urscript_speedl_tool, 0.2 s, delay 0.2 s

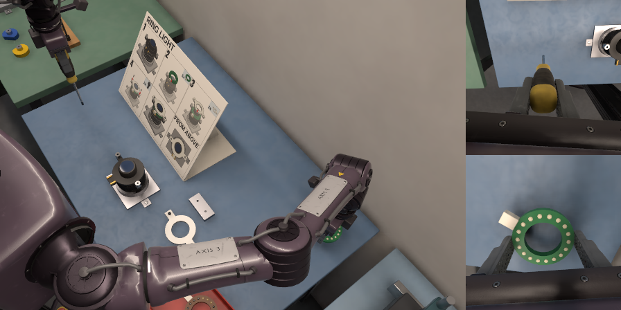R 299 1021 416, 0 100 0, 63 0 77, 80. L -399 756 741, 0 100 0, 49 0 -87, 28. Base. Camera 1937, 3 85 53, 100 -4 0

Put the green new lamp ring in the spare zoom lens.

speedl(in_tool([0.144, -0.087, -0.071, -0.01, 0.00, -0.02]), a=5) # right
rq_move(84) # right
speedl(in_tool([-0.002, -0.001, 0.000, 0.00, 0.00, 0.00]), a=5) # left
rq_move(255) # left
set_base([0.000, 0.000, 0.00])
